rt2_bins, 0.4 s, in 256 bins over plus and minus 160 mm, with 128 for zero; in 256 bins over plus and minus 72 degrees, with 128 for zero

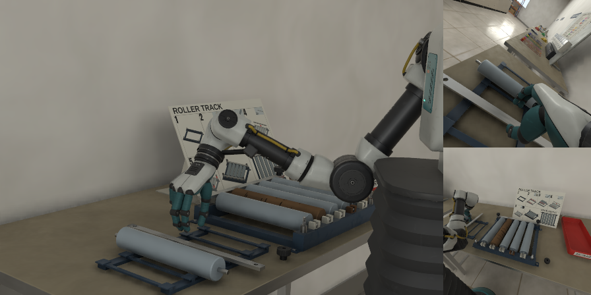R 532 -117 73, 1 4 -100, 52 85 4, 43, tips 15 17 124, 23 75 125, 6 76 125, -10 40 66, -21 39 60. Base. Camera 327 1306 532, 10 -98 -19, -99 -11 5

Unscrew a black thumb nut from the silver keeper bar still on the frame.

0 127 125 133 128 128 127 137 128 127 128 128 130 128 128 129 128 128 128 128 128 128 128 128 128 128
